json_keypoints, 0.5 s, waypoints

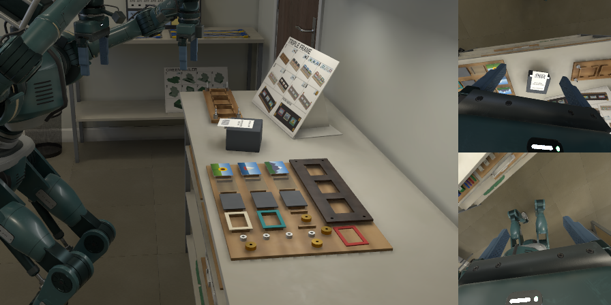R 326 -132 1134, 0 0 -100, 0 -100 0, 110. L 495 176 1085, 0 0 -100, 0 100 0, 110. Base. Camera 958 -1490 1513, -18 90 -39, 98 20 3
{"right": {"points": [325.9, -132.2, 1254.2, 326.1, -67.3, 1134.2, 326.1, -197.3, 1134.3]}, "left": {"points": [494.6, 176.4, 1204.7, 494.8, 241.3, 1084.6, 494.9, 111.3, 1084.7]}, "base": [0.0, 0.0, 0.000]}

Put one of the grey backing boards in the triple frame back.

{"right": {"points": [326.7, -132.3, 1254.1, 326.7, -67.5, 1134.0, 326.7, -197.5, 1134.1]}, "left": {"points": [495.4, 176.1, 1204.6, 495.4, 241.1, 1084.6, 495.5, 111.1, 1084.6]}, "base": [138.8, -5.9, -0.187]}
